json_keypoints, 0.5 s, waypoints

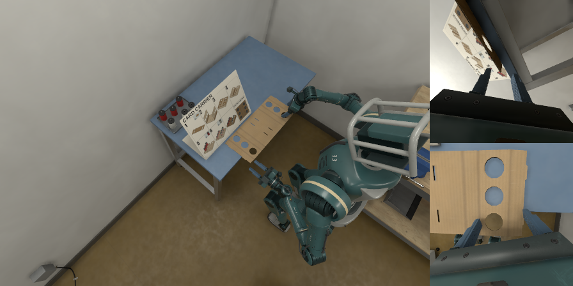R 458 -200 880, 31 9 -95, 31 -95 1, 90. L 361 203 850, 100 6 1, -3 67 -74, 45. Base. Camera 220 614 1975, 32 -29 -90, -70 -72 -2
{"right": {"points": [420.3, -210.9, 993.5, 440.7, -147.9, 879.4, 474.5, -252.2, 880.5]}, "left": {"points": [241.3, 195.6, 849.2, 360.0, 224.4, 826.2, 362.2, 181.1, 874.2]}, "base": [0.0, 0.0, 0.000]}

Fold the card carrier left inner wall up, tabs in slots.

{"right": {"points": [474.0, -128.7, 999.8, 440.5, -73.3, 884.8, 538.8, -121.9, 885.0]}, "left": {"points": [241.4, 195.7, 849.1, 360.1, 224.5, 826.1, 362.3, 181.2, 874.1]}, "base": [0.1, -0.1, 0.000]}
